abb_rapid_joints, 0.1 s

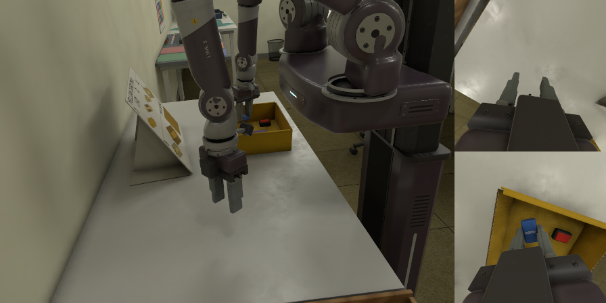R joints 63 19 81 70 -30 0 30, 210 -476 56, 8 -16 -98, -88 -47 0, 29. L joints -4 44 14 130 1 -8 41, 320 170 119, 0 0 -100, 61 -80 0, 46. Torso joints 786. Base. Camera 334 807 556, -3 -89 -45, -99 8 -8
T_ROB_R: MoveAbsJ [62.6,19.1,80.9,69.9,-30.2,-0.2,29.5], vmax, fine, tool0;
T_ROB_R: g_MoveTo 29.2;
T_ROB_L: MoveAbsJ [-4.2,44.2,14.4,129.5,0.8,-8.0,40.7], vmax, fine, tool0;
T_ROB_L: g_MoveTo 45.6;
Set_torso [785.5];
Set_base [0.0,0.0,0.0];

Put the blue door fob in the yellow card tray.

T_ROB_R: MoveAbsJ [63.0,23.3,82.1,65.6,-30.2,-0.8,29.2], vmax, fine, tool0;
T_ROB_R: g_MoveTo 24.3;
T_ROB_L: MoveAbsJ [-4.2,44.2,14.4,129.5,0.9,-8.0,40.7], vmax, fine, tool0;
